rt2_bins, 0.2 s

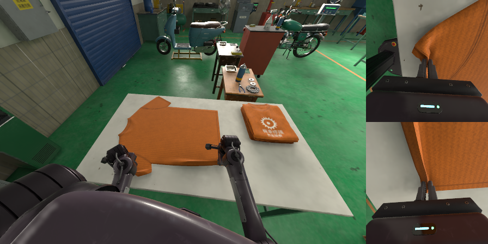R 471 -70 14, 0 0 -100, 97 24 0, 6. L 251 365 14, 0 0 -100, 97 24 0, 4. Base. Head 20 49. Camera 125 27 697, 62 23 -75, 34 -94 0

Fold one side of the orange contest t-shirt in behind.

0 131 129 128 128 128 128 242 132 129 128 128 128 128 243 128 128 128 128 128
